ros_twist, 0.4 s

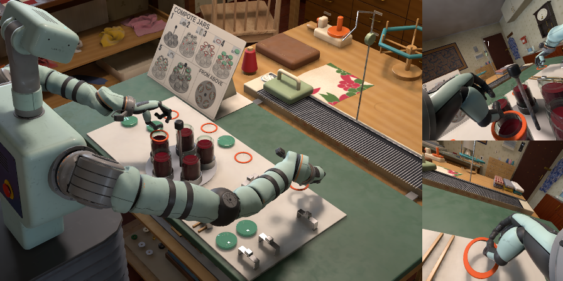R 707 -278 45, 14 40 -91, 94 -34 0, 0, tips 15 31 90, 16 44 91, 5 37 56. L 488 128 140, 34 -51 -79, -87 15 -47, 5, tips 15 -26 91, 16 -49 92, 6 -37 56. Base. Camera -345 -1130 1195, 50 63 -60, 77 -63 -1

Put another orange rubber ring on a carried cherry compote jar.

right_twist: {linear: {x: 0.000, y: 0.000, z: 0.000}, angular: {x: 0.00, y: 0.00, z: 0.00}}
right_gripper: {position: 0.000}
right_thumb: {thumb_x: 0.000, thumb_y: 0.000, thumb_z: 0.000}
right_index: {index_x: 0.000, index_y: 0.000, index_z: 0.000}
right_middle: {middle_x: 0.000, middle_y: 0.000, middle_z: 0.000}
left_twist: {linear: {x: 0.001, y: -0.001, z: 0.023}, angular: {x: 0.00, y: 0.00, z: 0.00}}
left_gripper: {position: 0.009}
left_thumb: {thumb_x: -0.003, thumb_y: -0.010, thumb_z: -0.003}
left_index: {index_x: 0.000, index_y: 0.000, index_z: 0.000}
left_middle: {middle_x: 0.000, middle_y: 0.002, middle_z: 0.011}
cmd_vel: {linear: {x: 0.000, y: 0.000}, angular: {z: 0.000}}
